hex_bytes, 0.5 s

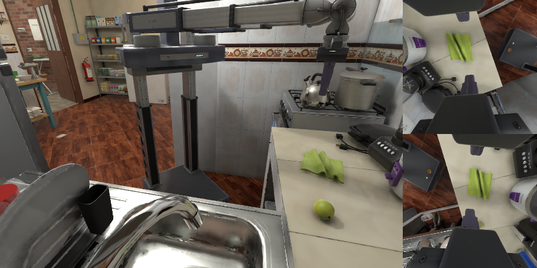R 405 166 687, 0 100 0, 85 0 -53, 0. L 475 166 797, 0 100 0, -84 0 53, 0. Camera 474, 0 42 91, 100 1 0

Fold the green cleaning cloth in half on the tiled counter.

7FA7FA91D800800800FE8803800929800800800FFE
